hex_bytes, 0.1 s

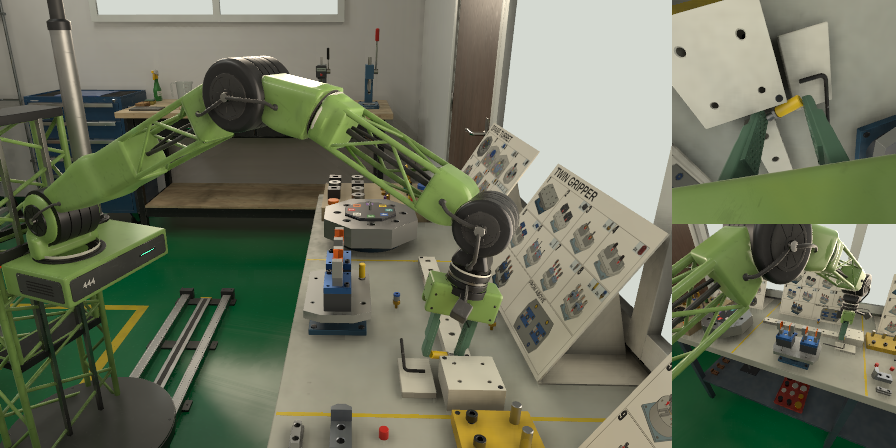R 175 504 721, -21 98 0, -98 -21 3, 44. Camera 535, 0 35 94, 100 0 0

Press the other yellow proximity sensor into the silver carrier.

80085F78F8008008009B3
